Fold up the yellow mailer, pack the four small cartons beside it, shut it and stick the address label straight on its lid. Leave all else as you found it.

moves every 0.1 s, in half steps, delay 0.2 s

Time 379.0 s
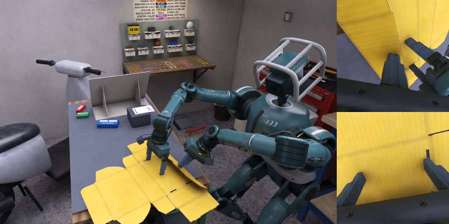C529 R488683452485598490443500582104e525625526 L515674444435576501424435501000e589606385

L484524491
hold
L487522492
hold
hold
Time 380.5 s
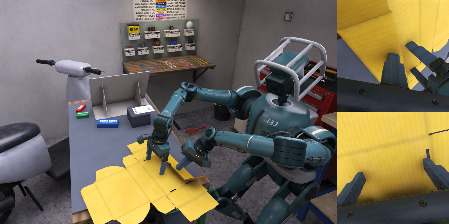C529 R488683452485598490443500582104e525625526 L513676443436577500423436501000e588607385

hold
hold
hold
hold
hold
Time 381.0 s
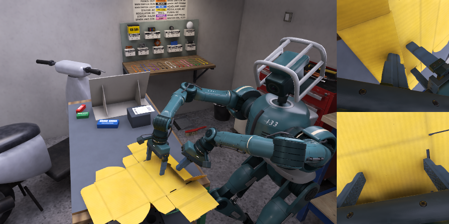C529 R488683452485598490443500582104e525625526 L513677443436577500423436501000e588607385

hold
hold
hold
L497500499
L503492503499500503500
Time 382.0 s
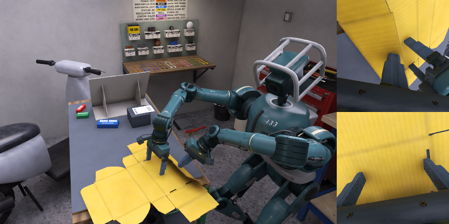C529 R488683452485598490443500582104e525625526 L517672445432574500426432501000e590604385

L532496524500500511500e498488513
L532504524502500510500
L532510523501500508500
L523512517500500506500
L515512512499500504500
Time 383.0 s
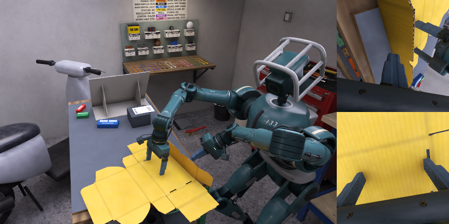C529 R488683452485598490443500582104e525625526 L529672454424565500435424500000e588603389

L506490500505504496500
L512480498509510490500
L519470493514514484500
L521464488517518481500
L517466481521518482500e566502442
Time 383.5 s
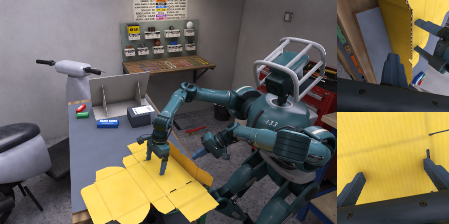C529 R488683452485598490443500582104e525625526 L531669454427568507431427500000e594602383

L507470472524514485500
L498474454528510490500
L491476435529506492500
L490480425527502492500
R502510499 L488484426525502493500
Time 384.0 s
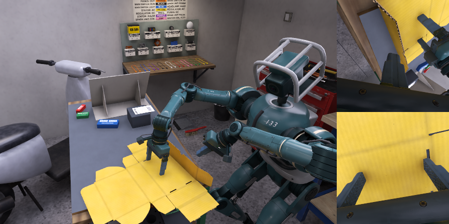C529 R488683452485598490443500582104e525625526 L534660445439573532422438494000e612608365

R503502497498500501500 L485490424526502495500
R508494493497500503500 L485494424528500494500
R520490484493500511500e503480514 L486498431530496495500e537546478
R527490482488498519500 L483502436531494497500
R533494480485500523500 L478506440531492497500
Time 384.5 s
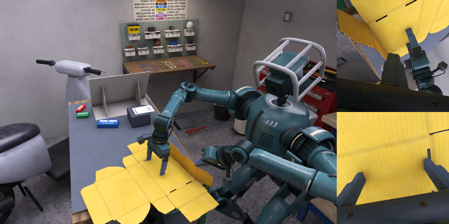C529 R489682450483598488443500582104e526623528 L531656424444565551419446479000e626623355

R536496481484500521500 L474508441531492497500
R538496482486500520500 L473510444531492497500
R539496484487500517500 L472514446531492497500
R534500488490500512500 L471516449533492497500
R523502492493498509500 L472516451533492497500
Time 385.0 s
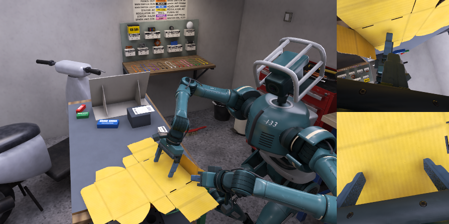C529 R499680445464590476443500582104e526619533 L524658408441549564420458458000e629635353

R511504496 L469518456532492499500
R504508499 L467520457532494499500
R499512498500500500500 L465526455533496498500
R499512498 L465530455534496500500
R501512497 L463534458532496501500
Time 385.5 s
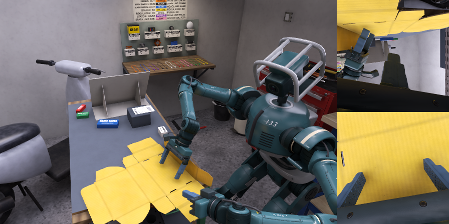C529 R503681444459587471443500582104e526619533 L516663395438529572422475443000e624646353

R501514497 L460540459532496501500
R502516499 L459544464534496500500
L461546469534496500500e449544529
L463550481530496500500
L464556494528496501500
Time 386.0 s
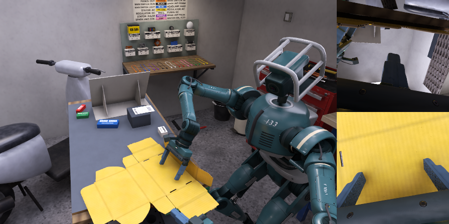C529 R503682444458586471443500582104e526619533 L505673384435504576424495435000e611659360

L470566511524498502500
L471564525518500504500
L463542543512500504500
L453516559507500502500
L450500567
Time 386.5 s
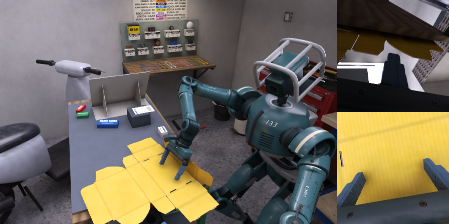C529 R503682444458586471443500582104e526619533 L497689386434486574425508435000e597672373

L451494565
L463492552
L474494535
L486498516
L495500504
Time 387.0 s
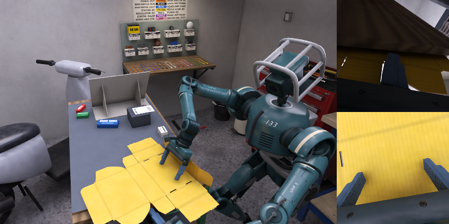C529 R503682444458586471443500582104e526619533 L485688402434484574425508435000e589673381

hold
hold
L499494498
L501486497502500499500
L501480497509504495500
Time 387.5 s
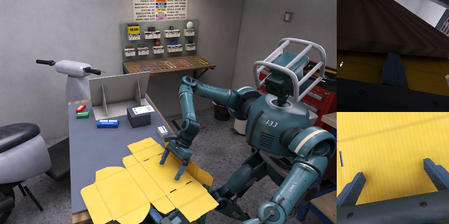C529 R503682444458586471443500582104e526619533 L484687403434484574425508435000e589673381

L499474498514508491500
L498470501516510490500
L498468501517512489500
L500466500517512488500
R502518499501500497500 L503464501515510488500
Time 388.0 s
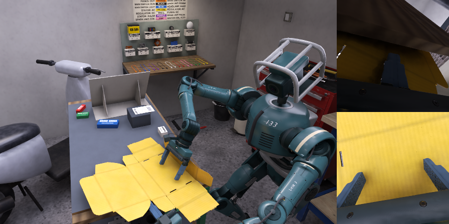C529 R503681444458586471443500582104e527619533 L485681404439481577421521443000e587670381

L505466502513512489500
L507466502510516488500
L510468503508516487500
L513470506505514485500
L516472509505516485500
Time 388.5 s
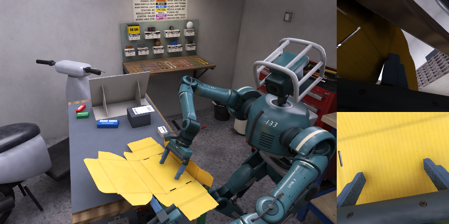C529 R503681444457586471443500582104e527619533 L487673405447482583418537456000e586665381

L517474511505516485500
L514480510504512488500e499478492
L510486509504510492500
L505492507
L501498502502502499500
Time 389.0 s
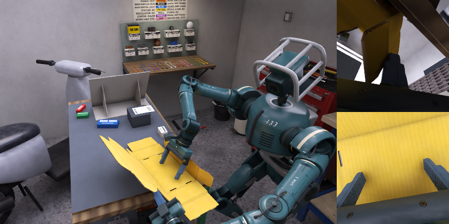C529 R503681444457586471443500582104e526618533 L491668408456486589419548467000e586660378

hold
hold
L501496504501504496500
L505496509499508492500
L511496513495512487500
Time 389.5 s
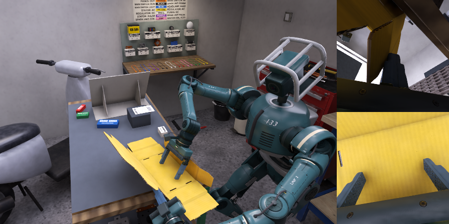C529 R503681444457586471443500582104e526618533 L492668408457487589419549468000e586660378

L514498516492514484500
L515498518491514482500
L514498516491512480500
L514498514490510478500
L514500514490508478500
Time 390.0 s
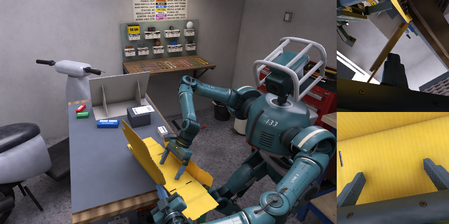C529 R503682444458586471443500582104e526619533 L495668411466499594424558472000e586655377

R502516499 L514502516491508480500
L514504516491510480500
L515506518490512478500
L515508518490514478500
L512508517491512480500
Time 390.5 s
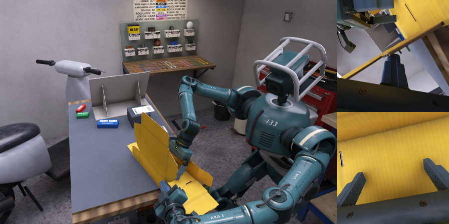C529 R503682444458586471443500582104e526619533 L499667415475514596434569472000e586649376

L512510515489510481500
L512512515484510486500
L512512515481510494500
L510512516484508497500
L506510511489506498500
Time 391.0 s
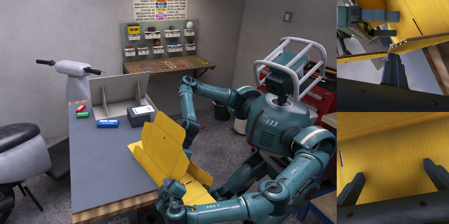C529 R503682444458586471443500582104e526619533 L502668418486529595440574469000e583644378

L504510505493504498500
hold
hold
hold
L498508505499498496500
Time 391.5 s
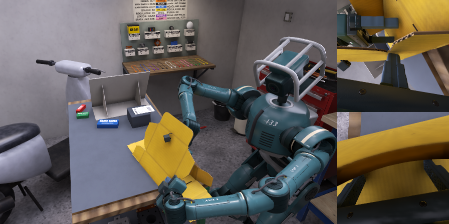C529 R503682444458586471443500582104e526619533 L503668420489534593439572467000e583642378

L495508508497496491500
L494506513493494488500
L493506515492494484500
L490508514491492482500
L491508516493492481500
L492508518494492483500
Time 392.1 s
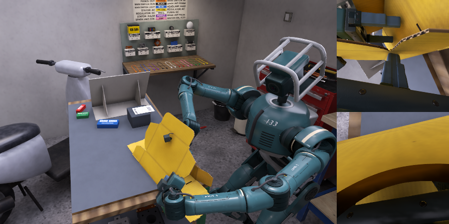C529 R503682444458586471443500582104e526619533 L502668422489539591449576461000e582640379

L492506518494492483500
L493506515491492482500
L491506512491492482500
L492506513494494483500
L491506512494494483500
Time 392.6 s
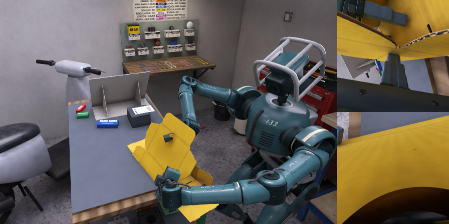C529 R503682444458586471443500582104e526619533 L500669427489547587465580452000e580636382

L493504511493494488500
L495504508495496491500
L497508503
R500516500 L497510499498502501500
R493514511
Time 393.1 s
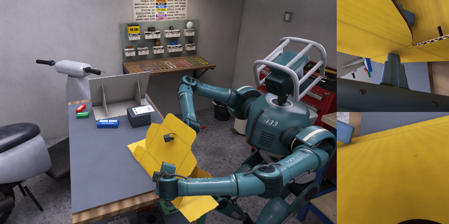C529 R503682444458586471443500582104e526619533 L498669429490553584477581447000e578635385

R484512525
R471510544
R460510555501502497460
R457510558501502497460
R457510558501500497460
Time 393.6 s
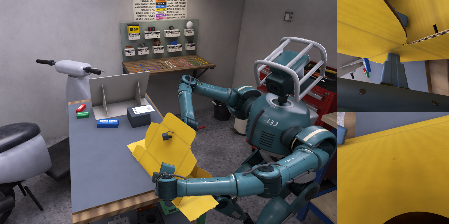C529 R500682449458586471443500582104e526620540 L498670429491553584476581446000e578635386

R457510558502500499460
R459510557500500500460e509506548 L499502503
R459510557502500499460 Le499496503
R456510561501502497460
R458510560501502497462
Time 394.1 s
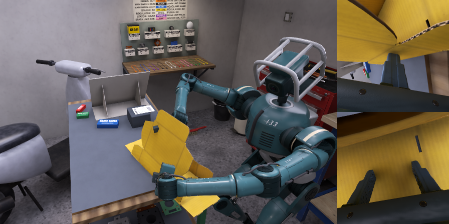C529 R490682463458586471442500582055e528621553 L498670429491553584476581446000e578635386

R461512557
R461510557
R458510560
R459510557
R459510557
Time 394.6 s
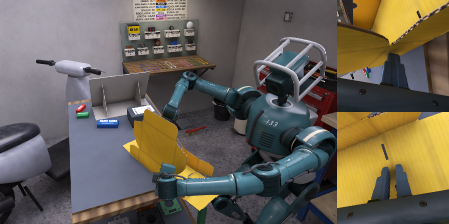C529 R480682478459586471443501582012e531624564 L498670429491553584476581446000e578635386

R460510559
R462510559
R469510550
R477510536
R486510520
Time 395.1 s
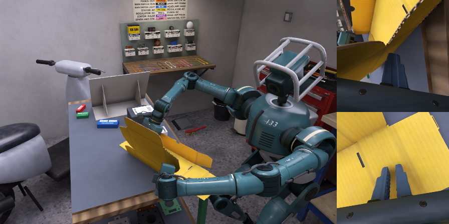C529 R470682491459586471443500582012e533627571 L498670429491553584476581446000e578635386

hold
hold
R498510505 L499502498504496505500
L499504498509492512500
L501504496514490516500
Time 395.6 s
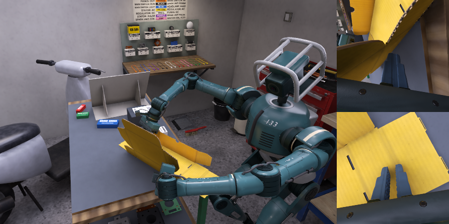C529 R468682494459586471443501582012e533627572 L498670429490553584475581447000e579635385

R498508505502500499500 L501504496517486517500
R499498504502494499500 L502504495518484519500
R501486502502486499500 L502504495516484522500
R502470493500476500500 L502504495516484522500
R506464487501472502540 L504502492518486519500
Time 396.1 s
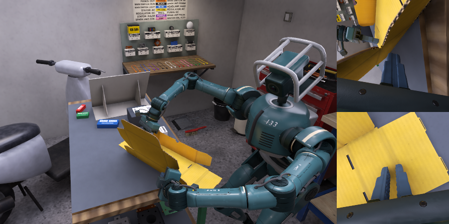C529 R468681495460587470440500580012e534627572 L498671428472537589468583455000e589640372

R513476483499474503540e503492501 L504502492518486519500
R518488474497480503540 L504502494518484521500
R529498464495488504540 L504502494518484521500
R541504455493496505540 L504502492516486520500
R548506455495500504540 L502502493512488517500
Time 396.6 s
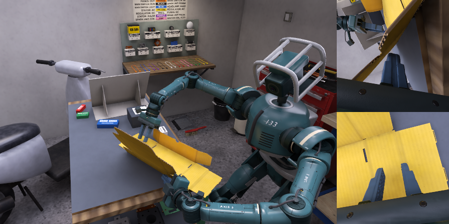C529 R472675490466585461424500565039e534626572 L499672426454515587457583463000e599651365

R550506456495500504540 L502502495510492511500
R549504454495500504540 L501500497506496504500
R550504456495500504533e495488487 L500500500
R549504459495500504500
R551506460494500502500
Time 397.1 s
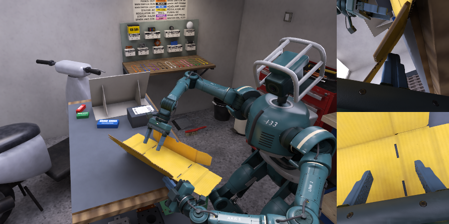C529 R485676477463582457424500565084e533625570 L500672425446502584452581467000e602658364

R551508460494500502500
R551506460495500504500
R554506461497500503500
R553506464497500503500
R543504472497500503500
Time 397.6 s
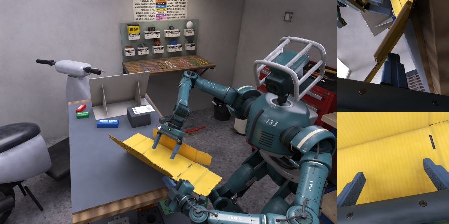C529 R499678466460578453424500565104e531624565 L500672425446502584452581467000e602657364

R530504483
R514508493498498501500e500496494
R506512498
R503514501
R503514503
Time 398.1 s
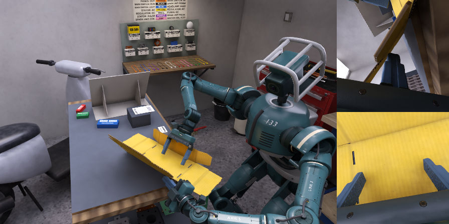C529 R508680461458577451424500565104e530623562 L500672425446502584452581467000e602658364

R503516503
R503516501
R503518501
hold
hold
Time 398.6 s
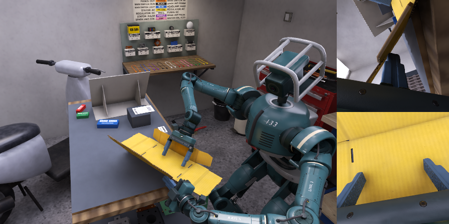C529 R508681461458576450424500564104e530624562 L500672425446502584452581467000e602658364

L503498503
L507494508499502498500e502488495
L511490513496504495500
L512490517492506490500
L512490517491506486500
L512492517491506486500
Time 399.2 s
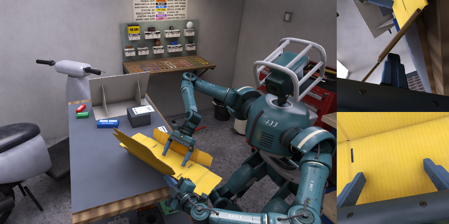C529 R508681461458576450424500565104e530624562 L502670427448506585453581466000e603653363

L514492521490506484500
R503518501 L513494523489504483500
L513498525489508483500
L513502525488512483500
L511504524486512486500
